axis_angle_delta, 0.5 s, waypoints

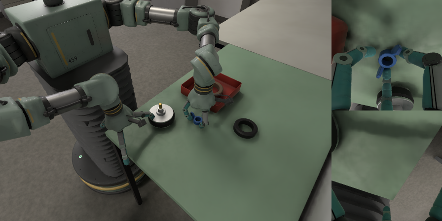R 407 -58 12, 4 12 -99, -17 -98 -13, 142, tips 0 -109 127, 95 55 129, -96 55 129. L 548 172 17, 0 0 -100, 84 -54 0, 45, tips 0 30 147, 27 -16 147, -27 -15 147. Camera 804 -247 582, -49 47 -73, 72 69 -3

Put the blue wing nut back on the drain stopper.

right position: -0.3 -0.4 -1.2; rotation: -0.95 0.30 -0.07 5.4; thumb: 0.0 0.4 0.3; index: 0.0 0.0 0.0; middle: 0.0 0.0 0.0
left position: 0.1 0.0 0.0; gripper: 2.6; thumb: 0.0 -1.1 -0.3; index: -1.3 0.8 -0.5; middle: 1.4 0.8 -0.5
